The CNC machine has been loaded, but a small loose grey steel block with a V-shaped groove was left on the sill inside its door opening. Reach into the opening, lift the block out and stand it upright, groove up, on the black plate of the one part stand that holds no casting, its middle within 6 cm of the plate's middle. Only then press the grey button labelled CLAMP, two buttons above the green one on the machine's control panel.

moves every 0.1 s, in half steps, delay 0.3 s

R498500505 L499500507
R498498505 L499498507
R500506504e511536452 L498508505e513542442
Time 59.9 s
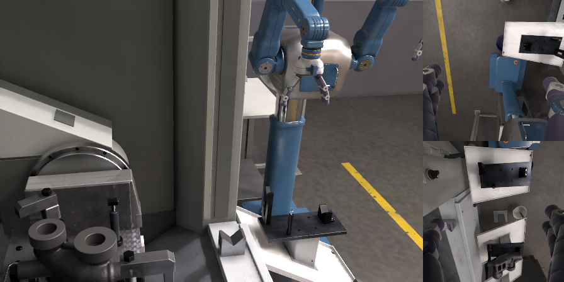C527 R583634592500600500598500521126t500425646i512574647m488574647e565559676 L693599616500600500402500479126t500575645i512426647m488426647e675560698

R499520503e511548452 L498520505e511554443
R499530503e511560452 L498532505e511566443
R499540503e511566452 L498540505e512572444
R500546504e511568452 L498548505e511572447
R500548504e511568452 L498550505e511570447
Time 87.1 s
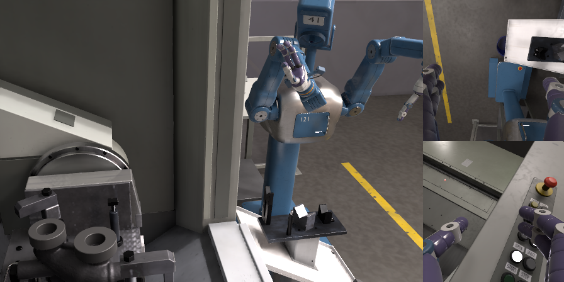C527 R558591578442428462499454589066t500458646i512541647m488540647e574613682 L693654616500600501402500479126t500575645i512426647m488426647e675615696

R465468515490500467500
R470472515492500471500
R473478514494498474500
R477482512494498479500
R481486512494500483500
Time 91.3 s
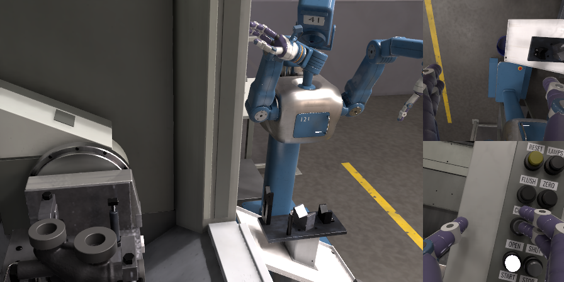C527 R536579582413461471480474595066t500458646i512541647m488541647e568612682 L693654616500600501402500479126t500575645i512426647m488426647e675615696

hold
hold
R503498505
R513498507
R530498511
R550498515
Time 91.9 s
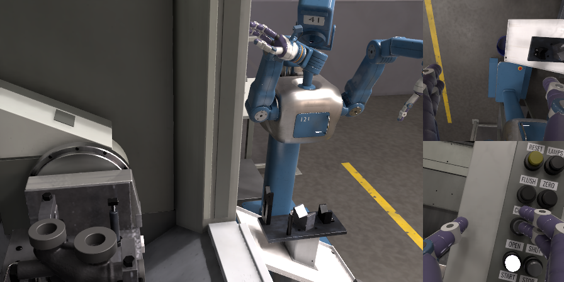C527 R536579582413461471480474595066t500458646i512541647m488541647e568612682 L693654616500600501402500479126t500575645i512426647m488426647e675615696

R569500517499500503500m500499500
R579502514499502503500
R572504513
R559506510498500501500
R540504509
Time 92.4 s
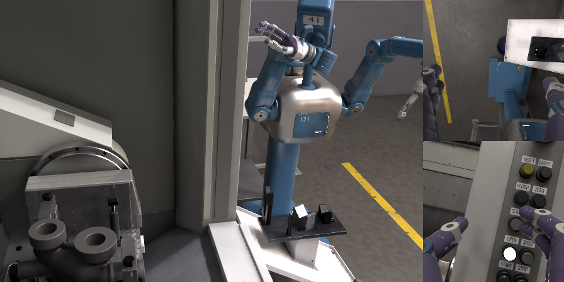C527 R547579584413460471480474595067t500458646i512541647m488542647e575613683 L693654616500600501402500479126t500575645i512426647m488426647e675615696

R522502507
R508502507
R503500505
hold
hold
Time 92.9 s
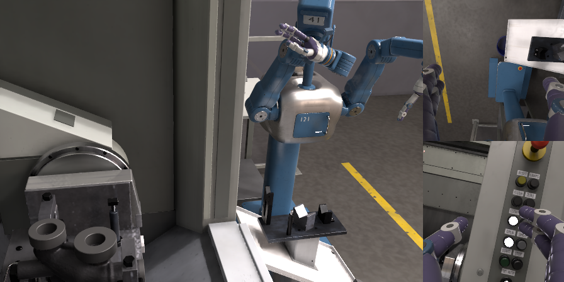C527 R561580585413459472481475595066t500458646i512541647m488541647e584616682 L693654616500600501402500479126t500575645i512426647m488426647e675615696

R498498505
hold
hold
hold
hold
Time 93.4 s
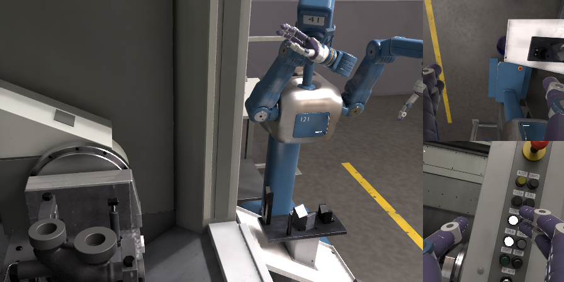C527 R561580585413459472481475595066t500458646i512541647m488541647e585616682 L693654616500600501402500479126t500575645i512426647m488426647e675615696

hold
hold
hold
hold
hold
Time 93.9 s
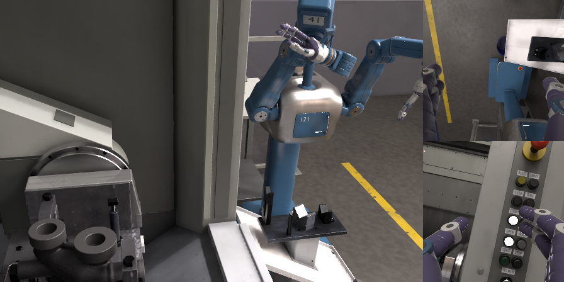C527 R561580585413459472481475595066t500458646i512541647m488541647e585616682 L693654616500600501402500479126t500575645i512426647m488426647e675615696

done
